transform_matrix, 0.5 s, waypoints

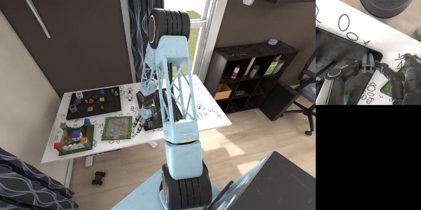R 563 -196 56, 0 0 -100, 7 100 0, 22, tips 0 -25 175, 30 104 172, 0 20 177, -30 104 172. Base. Camera 4 154 923, 55 -43 -72, -62 -79 0
matrix: -0.997 0.071 0.002 0.563 0.071 0.997 0.002 -0.196 -0.002 0.002 -1.000 0.056; gripper: 0.022; thumb: 0.000 -0.025 0.175; index: 0.030 0.104 0.172; middle: 0.000 0.020 0.177; ring: -0.030 0.104 0.172
base: 0.000 0.000 0.000

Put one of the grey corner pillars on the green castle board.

matrix: -0.998 0.062 0.003 0.568 0.062 0.998 0.002 -0.192 -0.002 0.002 -1.000 0.086; gripper: 0.008; thumb: 0.000 -0.015 0.172; index: 0.030 0.096 0.176; middle: 0.000 0.003 0.170; ring: -0.030 0.096 0.176
